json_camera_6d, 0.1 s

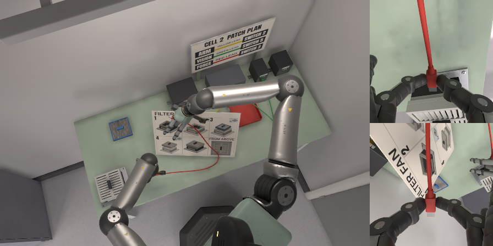R -42 -21 1354, -37 21 91, -27 91 -32, 9, tips 0 -16 145, 23 86 142, 0 12 146, -23 78 145. L -217 271 1537, -28 32 90, 0 94 -34, 9, tips 0 15 144, 23 -79 145, 0 -12 146, -23 -87 141. Base. Camera 1620, -3 -33 -94
{"right": {"position": [-0.042, -0.021, 1.354], "rotation": [0.888, 0.362, 0.282, -0.270, 0.909, -0.317], "gripper": 0.009, "thumb": [0.000, -0.016, 0.145], "index": [0.023, 0.086, 0.142], "middle": [0.000, 0.012, 0.146], "ring": [-0.023, 0.078, 0.145]}, "left": {"position": [-0.217, 0.271, 1.537], "rotation": [0.959, 0.098, 0.267, -0.002, 0.941, -0.338], "gripper": 0.009, "thumb": [0.000, 0.015, 0.144], "index": [0.023, -0.079, 0.145], "middle": [0.000, -0.012, 0.146], "ring": [-0.023, -0.087, 0.141]}, "base": [0.000, 0.000, 0.000]}

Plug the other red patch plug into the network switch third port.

{"right": {"position": [-0.044, -0.025, 1.350], "rotation": [0.880, 0.379, 0.288, -0.287, 0.905, -0.315], "gripper": 0.000, "thumb": [0.000, -0.006, 0.141], "index": [0.023, 0.089, 0.140], "middle": [0.000, -0.004, 0.138], "ring": [-0.023, 0.078, 0.145]}, "left": {"position": [-0.212, 0.259, 1.500], "rotation": [0.947, 0.230, 0.225, -0.150, 0.934, -0.324], "gripper": 0.000, "thumb": [0.000, 0.006, 0.141], "index": [0.023, -0.079, 0.145], "middle": [0.000, 0.004, 0.139], "ring": [-0.023, -0.089, 0.140]}, "base": [0.000, 0.000, 0.000]}
